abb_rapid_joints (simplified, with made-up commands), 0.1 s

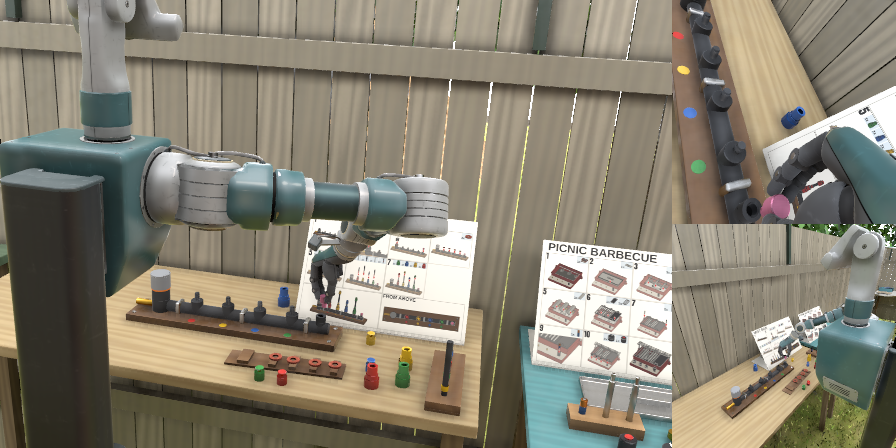R joints 81 68 -106 98 98 -32 -24, 528 -250 116, 0 0 -100, 69 72 0, 14, tips 16 31 125, 24 59 126, 7 61 126, -10 43 56, -22 42 51. Torso joints 818. Base. Camera -869 -568 745, 93 20 -30, 22 -97 5
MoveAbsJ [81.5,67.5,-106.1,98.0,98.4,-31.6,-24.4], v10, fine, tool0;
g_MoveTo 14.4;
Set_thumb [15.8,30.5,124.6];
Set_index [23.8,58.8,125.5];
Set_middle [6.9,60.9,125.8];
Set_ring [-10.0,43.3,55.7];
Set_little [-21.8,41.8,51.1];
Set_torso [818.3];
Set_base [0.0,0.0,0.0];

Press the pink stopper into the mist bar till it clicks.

MoveAbsJ [80.5,66.6,-106.6,97.9,96.5,-29.9,-22.1], v80, fine, tool0;
g_MoveTo 0.1;
Set_thumb [15.8,41.5,121.5];
Set_index [23.3,55.8,124.5];
Set_middle [6.4,53.0,122.7];
Set_ring [-10.4,42.7,55.8];
Set_little [-21.4,41.8,51.0];
Set_base [0.0,0.1,0.0];
